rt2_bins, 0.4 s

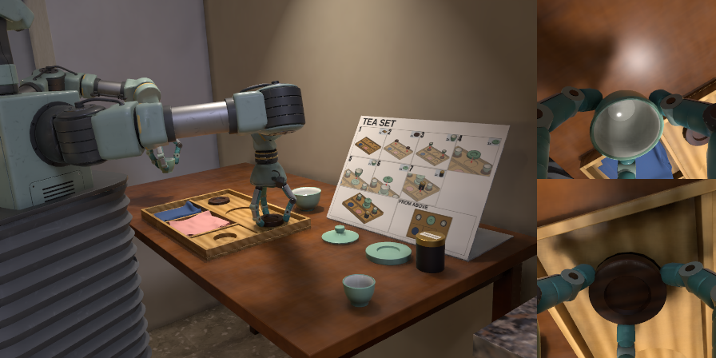R 490 -326 34, 0 0 -100, -36 93 0, 63, tips 0 -38 147, 35 20 146, -34 19 146. L 600 136 130, 16 -7 -99, 90 -40 17, 48, tips 0 30 146, 27 -16 147, -29 -16 146. Base. Camera -536 -987 442, 82 52 -24, 52 -85 -7

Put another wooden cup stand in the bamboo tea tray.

0 128 129 125 128 128 128 169 128 128 128 128 128 128 128 128 128 128 128 128 128 128 128 197 128 128 128 128 128 128 128 128 128 128 128 128
